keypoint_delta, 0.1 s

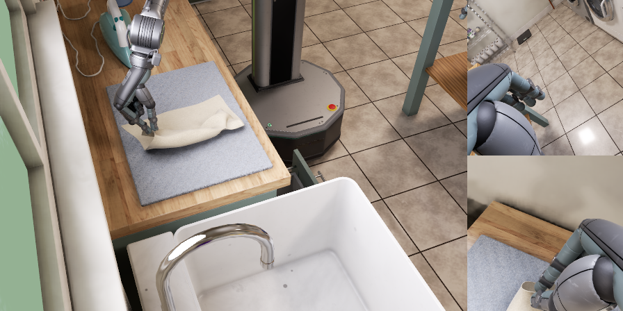R -249 916 952, 36 91 -23, -89 25 -38, 0, tips 18 43 149, 20 60 149, 8 53 75, -12 51 66, -26 50 61. L 705 873 1314, 0 100 0, -34 0 94, 114, tips 18 13 147, 25 -124 148, 5 -124 149, -15 -125 145, -33 -123 122. Camera 1879, -2 73 68, 100 3 0

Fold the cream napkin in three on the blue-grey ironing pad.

R501498497486511527485510528t501515495i502489496m500500501r500500500l501499501 L500500500500500500500500500
